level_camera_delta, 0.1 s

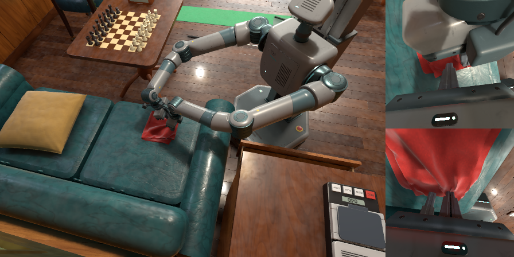R -164 1135 691, 41 91 -10, 24 0 97, 2. L -172 1125 639, -20 98 4, 36 3 93, 0. Camera 1604, -4 87 49, 100 5 0

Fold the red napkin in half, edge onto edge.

R500503501500500500498 L501511501501500501501
